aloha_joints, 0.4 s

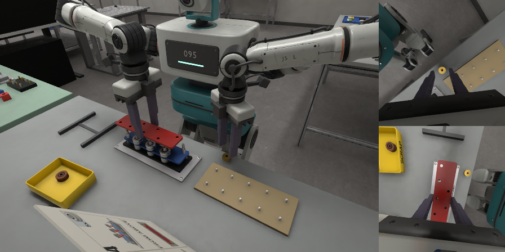R joints 119 15 -100 101 -62 84 -8, 379 -14 103, 0 -1 -100, -100 2 0, 56. L joints 136 56 -122 139 113 -77 42, 287 208 52, 0 -1 -100, 53 85 -1, 46. Torso joints 265. Base. Camera 741 391 492, -66 -46 -60, -54 84 -5
[2.378, 0.972, -2.129, 2.431, 1.967, -1.345, 0.736, 0.36, 2.084, 0.268, -1.745, 1.759, -1.089, 1.471, -0.135, 0.44, 0.265, 0.000, 0.000, 0.000]

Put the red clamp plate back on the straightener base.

[2.370, 0.975, -2.139, 2.439, 1.946, -1.334, 0.740, 0.36, 2.067, 0.224, -1.750, 1.752, -1.104, 1.440, -0.104, 0.36, 0.266, 0.000, 0.000, 0.000]
